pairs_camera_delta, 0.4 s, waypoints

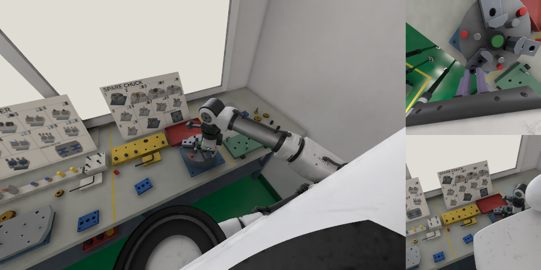R 28 75 583, 0 66 75, 18 -74 65, 13. Base. Head -26 49. Camera 1470, 0 -66 -75

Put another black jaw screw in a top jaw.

position x=+0 y=+3 z=+3 rotation rx=+0.1 ry=+5.4 rz=+6.2 grip=-13 | base forward=+0 left=+0 turn_left=+0.0
